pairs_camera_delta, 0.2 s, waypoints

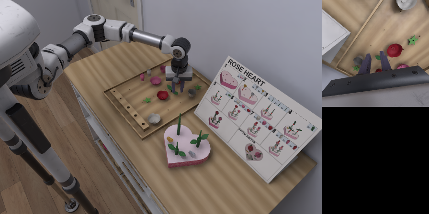R 76 -81 1077, 0 65 76, -100 2 -2, 26. Base. Camera 858, 0 -65 -76

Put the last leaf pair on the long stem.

position x=-13 y=-24 z=+39 rotation rx=+0.0 ry=+0.6 rz=+0.7 | base forward=+0 left=+0 turn_left=+0.0
